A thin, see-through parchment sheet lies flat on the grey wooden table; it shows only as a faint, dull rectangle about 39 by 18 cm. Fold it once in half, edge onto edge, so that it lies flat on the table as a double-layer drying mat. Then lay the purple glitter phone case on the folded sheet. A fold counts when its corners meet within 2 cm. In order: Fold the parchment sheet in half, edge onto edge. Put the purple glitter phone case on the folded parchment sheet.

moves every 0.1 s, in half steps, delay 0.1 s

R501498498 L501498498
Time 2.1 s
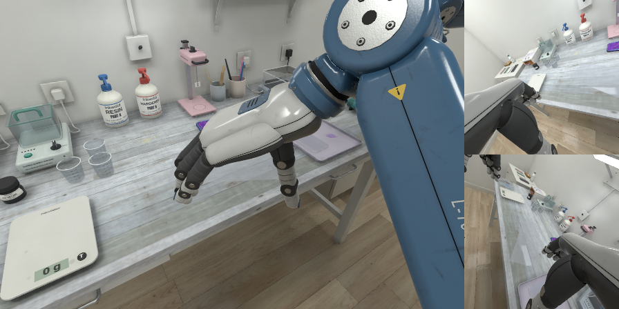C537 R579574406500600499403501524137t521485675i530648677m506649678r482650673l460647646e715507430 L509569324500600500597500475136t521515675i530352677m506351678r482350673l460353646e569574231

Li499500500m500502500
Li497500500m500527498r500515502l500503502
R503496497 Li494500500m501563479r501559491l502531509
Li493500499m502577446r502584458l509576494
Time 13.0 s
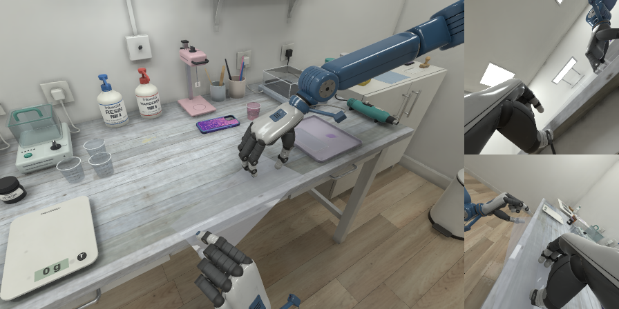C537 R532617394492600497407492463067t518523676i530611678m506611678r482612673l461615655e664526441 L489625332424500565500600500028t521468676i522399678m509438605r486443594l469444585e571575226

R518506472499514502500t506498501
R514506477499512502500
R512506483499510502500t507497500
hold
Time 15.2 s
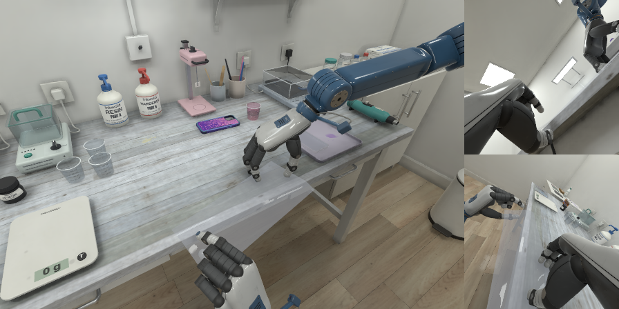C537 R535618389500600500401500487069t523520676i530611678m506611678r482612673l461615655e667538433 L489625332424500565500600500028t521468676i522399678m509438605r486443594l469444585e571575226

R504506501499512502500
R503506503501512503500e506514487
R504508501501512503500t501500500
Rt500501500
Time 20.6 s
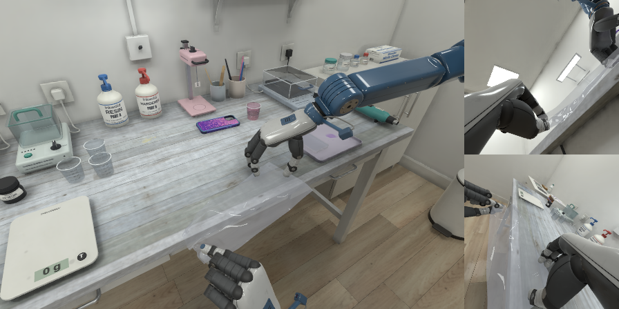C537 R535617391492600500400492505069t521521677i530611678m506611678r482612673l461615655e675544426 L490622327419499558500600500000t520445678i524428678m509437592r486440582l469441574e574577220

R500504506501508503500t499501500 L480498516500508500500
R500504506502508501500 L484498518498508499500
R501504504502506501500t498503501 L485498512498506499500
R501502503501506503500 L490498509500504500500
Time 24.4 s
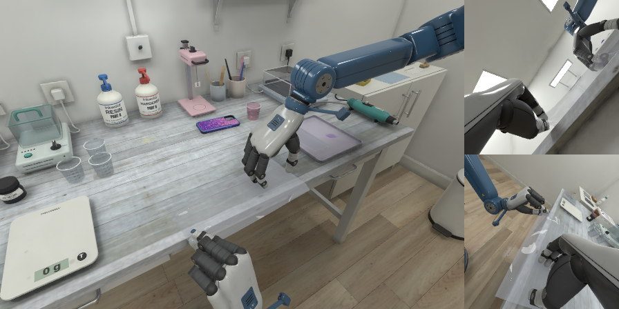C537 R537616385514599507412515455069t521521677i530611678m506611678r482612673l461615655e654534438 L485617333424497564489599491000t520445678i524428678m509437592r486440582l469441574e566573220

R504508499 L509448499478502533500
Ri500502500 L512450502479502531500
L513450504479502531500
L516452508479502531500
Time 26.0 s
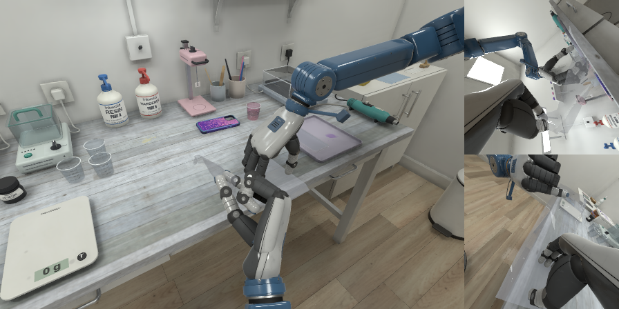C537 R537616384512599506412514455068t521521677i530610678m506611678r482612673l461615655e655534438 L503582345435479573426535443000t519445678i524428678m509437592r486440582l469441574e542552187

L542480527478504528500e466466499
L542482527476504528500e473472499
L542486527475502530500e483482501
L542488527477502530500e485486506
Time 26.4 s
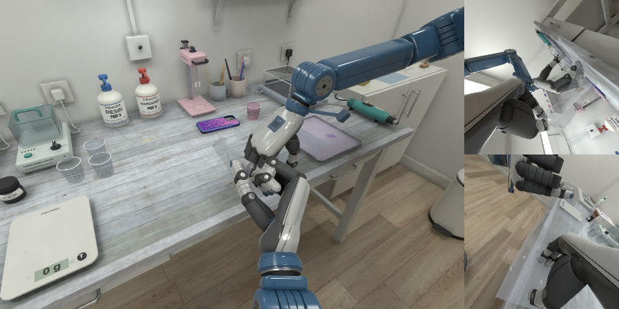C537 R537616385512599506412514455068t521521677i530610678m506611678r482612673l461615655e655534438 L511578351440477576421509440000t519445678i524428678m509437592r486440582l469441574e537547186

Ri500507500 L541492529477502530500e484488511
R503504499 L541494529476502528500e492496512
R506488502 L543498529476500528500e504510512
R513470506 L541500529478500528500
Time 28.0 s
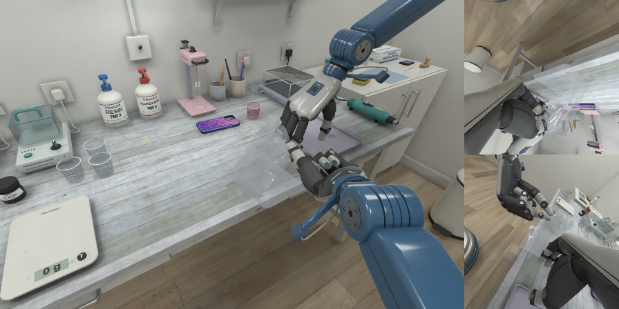C537 R566603408513599506412515456069t521521677i530612678m506611678r482612673l461615655e673484454 L542587375458487590456417467000t518445678i524428678m509437592r486440582l469441574e570574203

L515516507489496515500e535518527
Le518508515
hold
hold
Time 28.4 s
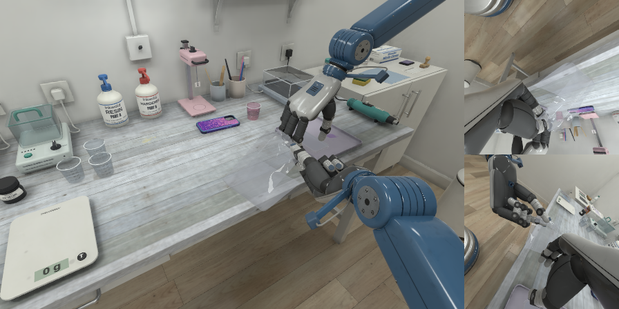C537 R566603409514599506412515456069t521521677i530612678m506611678r482612673l461615655e673485454 L545591377458490590467409474000t518445678i524428678m509437592r486440582l469441574e578578208

hold
L503498499
hold
R503498497 L504498499
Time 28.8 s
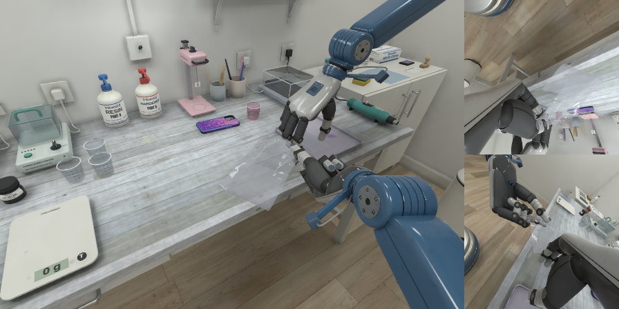C537 R566603408514599507412515456069t521521677i530612678m506611678r482612673l461615655e673485454 L545591377457490590466409474000t518445678i524428678m509437592r486440582l469441574e578578208

hold
hold
hold
R491486520499498502500
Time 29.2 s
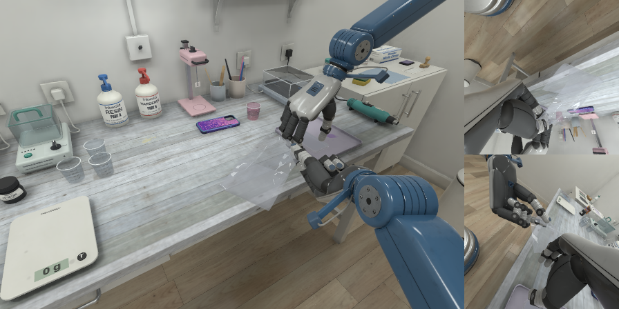C537 R566603408514599507412515456069t521521677i530612678m506611678r482612673l461615655e673485454 L545591377457490590466409474000t518445678i524428678m509437592r486440582l469441574e579578208

R477476543498494506500 L500498500501500498500
R460468562496494507500 L496502511498498493500
R452470568496494507500 L489506526497494491500
R441472569496492507500 L489510534496492486500
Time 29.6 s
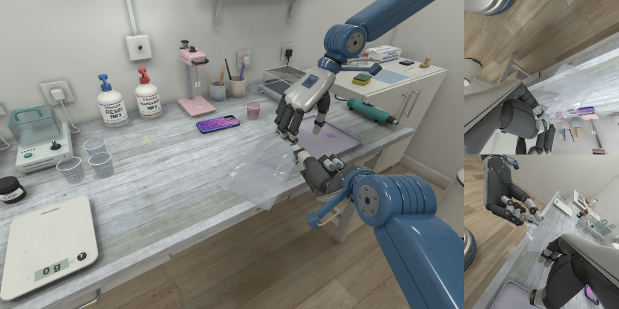C537 R561599416510599506413512452069t521521677i530612678m506611678r482612673l461615655e672482455 L545592378457492590465410474000t518445678i524428678m509437592r486440582l469441574e579578210

R434478564496492507500 L489518534496490482500
R428482558497494508500 L490524530494488479500
R423486552497494508500 L491528527494486479500
R421490545498494506500 L494532519493486477500
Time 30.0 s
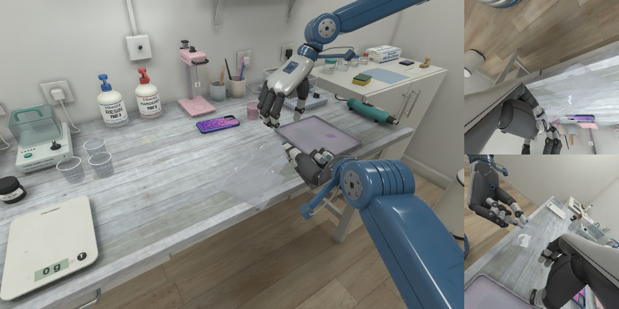C537 R547595429505600502415506447069t521521677i530612678m506611678r482612673l461615655e670493453 L542596385450499587456414474000t518445678i524428678m509437592r486440582l469441574e581579220

R423496540498494506500 L497534514493486477500
R433498530500496506500 L497536508494486479500
R446498522501496504500 L501540504496488482500
R469498511 L502536501
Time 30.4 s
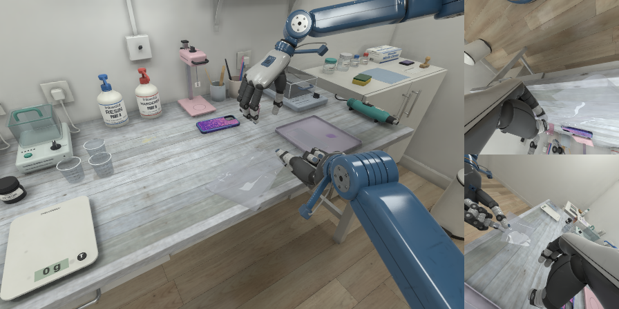C537 R531594438501600499418501443069t521521677i530612678m506611678r482612673l461615655e660510449 L540604389443512581445421473000t519445678i524428678m509437592r486440582l469441574e587581228

L503530499
L503518497
hold
hold
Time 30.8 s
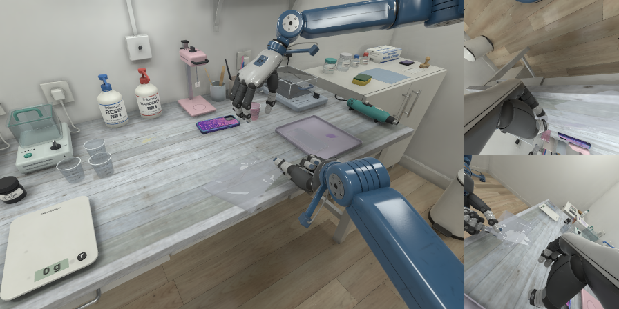C537 R527594440501600500418500442069t521521677i530612678m506611678r482612673l461615655e656513448 L540611389441515579443423472000t519445678i524428678m509437592r486440582l469441574e590581229

L501498498
hold
R501496496
hold
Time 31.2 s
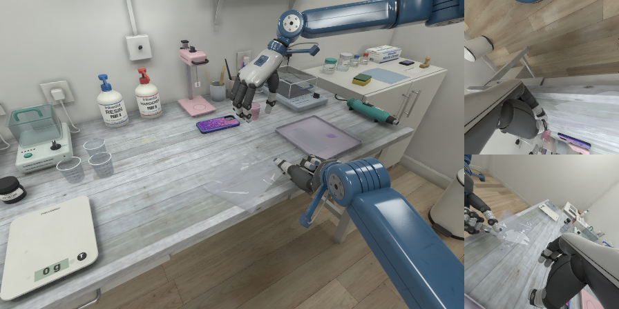C537 R527594440500600500418500443069t521521677i530612678m506611678r482612673l461615655e656513448 L540611389441515579443423472000t519445678i524428678m509437592r486440582l469441574e590581229

L499496497
hold
hold
hold
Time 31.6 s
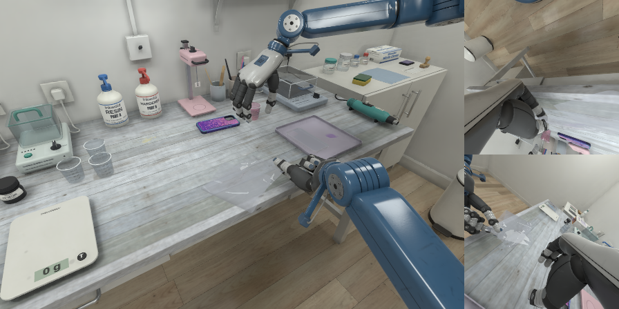C537 R527594440500600500418500443069t521521677i530612678m506611678r482612673l461615655e656513448 L540611389441515579443423472000t519445678i524428678m509437592r486440582l469441574e589581229

hold
R486496480499502502500
R468498462 L503498497
R450498441499504502500
R439500431501506503500
R431502422501510503500
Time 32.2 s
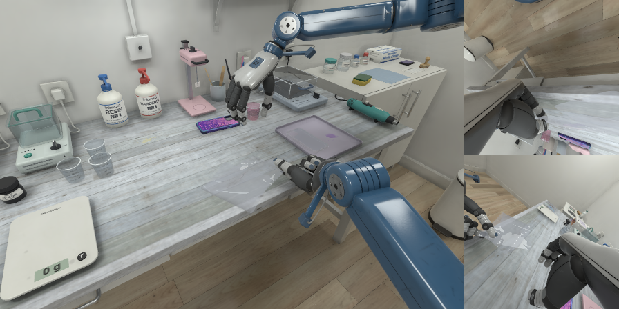C537 R522595434500600499417499444069t521521677i530612678m506611678r482612673l461615655e652517447 L540611389441515579443423472000t519445678i524428678m509437592r486440582l469441574e590581229

R427504416501510504500
R426508414498510506500
R428514414498512506500
R430526419499516508500
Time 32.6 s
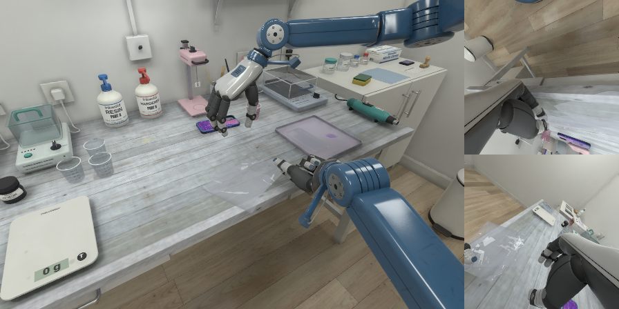C537 R506596418499600499413498450069t521521677i530612678m506611678r482612673l461615655e640527441 L540611389441515579443423472000t519445678i524428678m509437592r486440582l469441574e590581229

R433536423499520508500
R450554437497524509500
R467566455499524510500
R487568477499516508500
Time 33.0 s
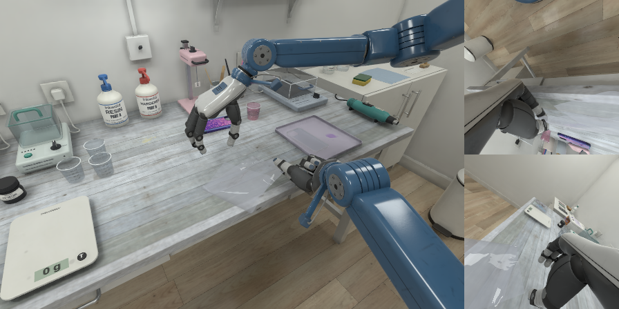C537 R492604403495600497408494462069t521521677i530612678m506611678r482612673l461615655e630538433 L540611389441515579443423472000t519445678i524428678m509437592r486440582l469441574e590581229

R498554489
R501538496501502503500
R504528499
R503514499
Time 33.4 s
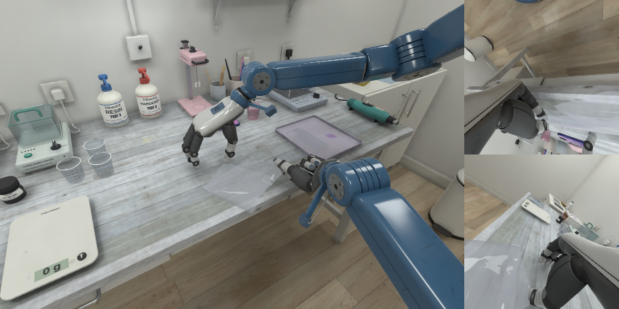C537 R490616400492600497405492469069t521521677i530612678m506611678r482612673l461615655e630544427 L540611389441515579443423472000t519445678i524428678m509437592r486440582l469441574e590581229

R503508499
hold
L499496497499500497500
L491490497493496496500
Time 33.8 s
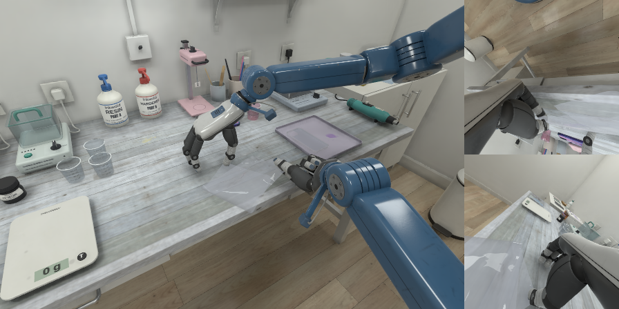C537 R490617400492600498405492469069t521522676i530612678m506611678r482612673l461615655e630545427 L540611389441515579443423472000t519445678i524428678m509437592r486440582l469441574e590581229

L480480496487490494500e484494528
Rt500501500 L472480495482486490500e447482531
L466486495479484489500e430474533
L464496494477484488500e435472542
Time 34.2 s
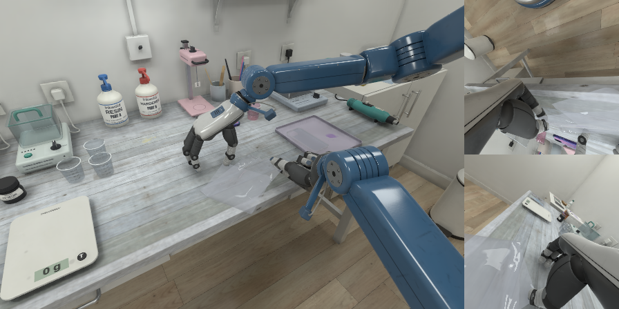C537 R490617400493600498405492469069t521522676i530612678m506611678r482612673l461615655e630545427 L537609388438524575441424475000t519445678i524428678m509437592r486440582l469441574e586580233

Rt500500501 L468504495477484488500e443470544
L476512496477486488500e443468544
L480520497479486489500e444468540
Rt499501500e500500500 L486524497484490490500e456474530
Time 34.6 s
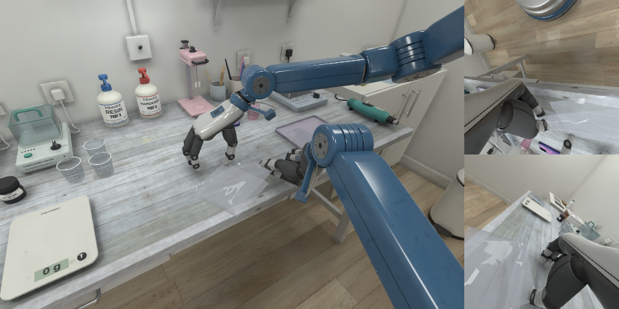C537 R490617400493600498405492469069t522522677i530612678m506611678r482612673l461615655e630545427 L530611387433540563437425480000t519446678i524428678m509437592r486440582l469441574e574574240

L492524497491494495500e470480520
Le484490509
R503506497499500504500 L499504496
L501498498501500498500
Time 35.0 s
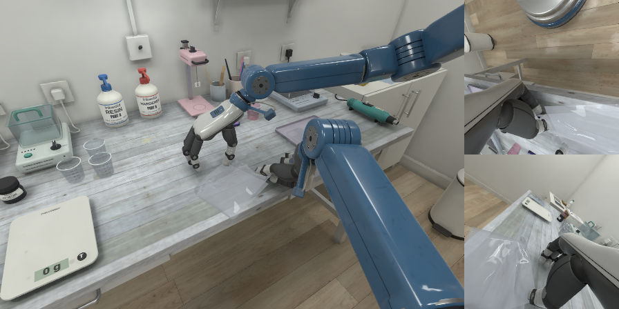C537 R490617400493600498405493469069t522521677i530612678m506611678r482612673l461615655e630544427 L528617386431547555435426482000t519446678i524428678m509437592r486440582l469441574e567570243

hold
hold
hold
R503506497499498502500
R504506493501488504500
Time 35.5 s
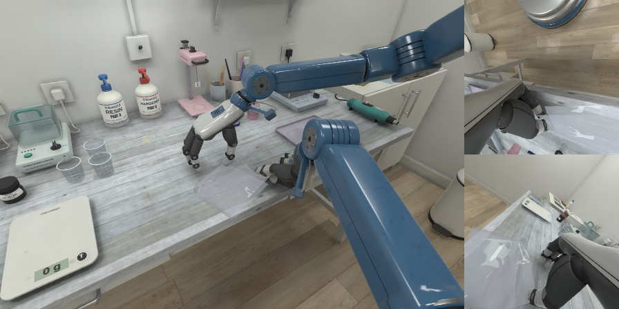C537 R490617400492600497405492470069t521521677i530612678m506611678r482612673l461615655e630545427 L528617386432547556435426482000t519446678i524428678m509437592r486440582l469441574e567570243

R506506489503478505500
R508506488504470508500t499502500
R511506487504466508500
R513506487504464508500
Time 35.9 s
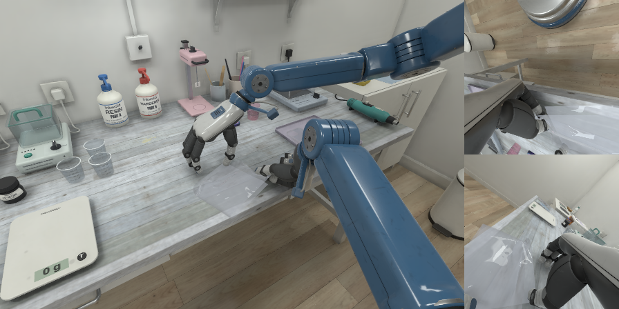C537 R491617398491600498410491457069t522521677i530612678m506611678r482612673l461615655e629543429 L528617386432547556435426482000t519446678i524428678m509437592r486440582l469441574e567570243

R511508487503464505500
R510508489504466501500
R508510490506470500500
R505512491508482496500
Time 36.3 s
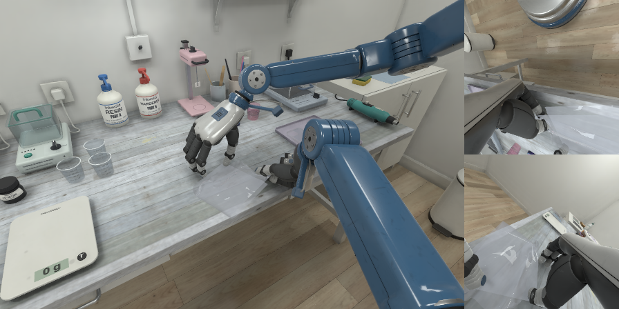C537 R492617396489599500423491436067t522523677i530612678m506611678r482612673l461615655e627540430 L528617386432547556435426482000t519446678i524428678m509437592r486440582l469441574e567570243

R504512495506492494500t497499500
R501512498504498493500
R503510499504500495500t497498500
hold
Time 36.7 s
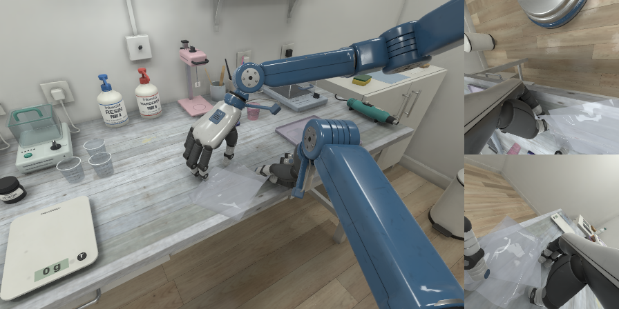C537 R493618395493600504429498430067t522524676i530612678m506611678r482612673l461615655e622540429 L528617386432547556435426482000t519446678i524428678m509437592r486440582l469441574e567570243

Rt500498500 L501496498
R504508501t501499500 L496492494e485492501
Ri500499500 L491488490e472486495
Rt502499500 L483490488e465482492
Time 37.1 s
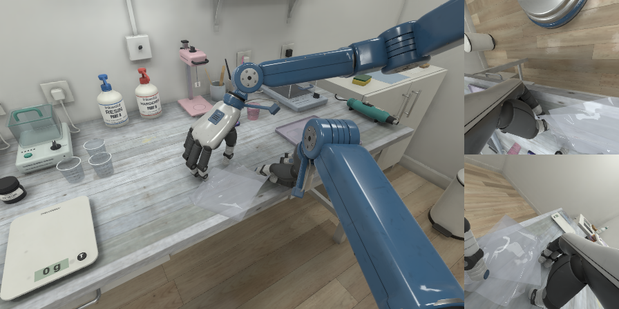C537 R493618395493600504429498430068t520523676i530612678m506611678r482612673l461615655e622540429 L528616386432547556435426482000t519446678i524428678m509437592r486440582l469441574e566570243

L481494487e463482492
Rt502499500 L481500487e465482490
Ri499500499 L485504489e469484492
Ri499500500 L489506490e472484495
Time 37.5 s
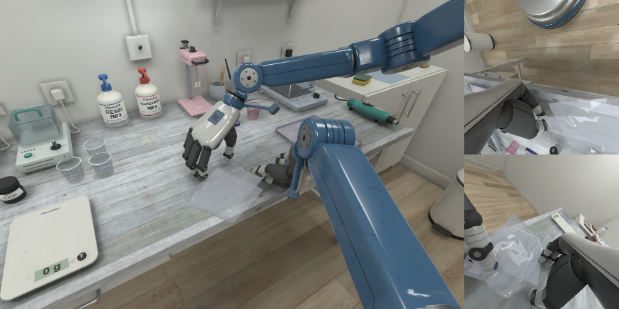C537 R492618395493600504429498430068t520522676i530611678m506611678r482612673l461615655e622540429 L524615384431547555435426482000t519446678i524428678m509437592r486440582l469441574e560567240

Rt502499501 L492506491e476486496
Le483488501
hold
Rt502498500
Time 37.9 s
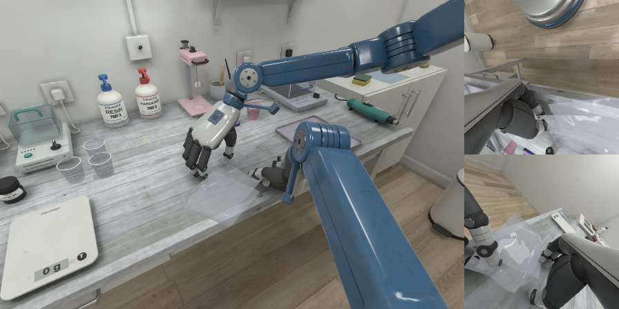C537 R492618395494600505429499430068t521523677i530611678m506611678r482612673l461615655e622539429 L522617382431547555435426482000t519446678i524428678m509437592r486440582l469441574e555565239

hold
L501498498
hold
Rt503497500i500501500m500501500r500501500l500501500
R499496502494500498500t503493500i500505500m500504500r500504500l500504500
R492478506485500495500t503488500i499510500m500507500r500508500l500508500
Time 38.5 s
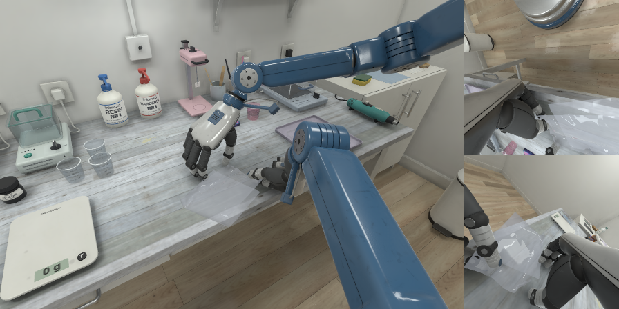C537 R492618395494600504429498430069t521522676i530611678m506612678r482612673l461615655e622539429 L522617382432547556435426482000t519446678i524428678m509437592r486440582l469441574e555564239

R485466506481498500500t502484500i500512500m500510500r500510500l501508500
R483464501483494507500t498489500i500511500m500511500r500511500l501505500
R484476492483490513500t498492500i501509500m500511500r500511500l501505499
R480482483482488517500t498493500i500509500m500511500r500511500l500507498
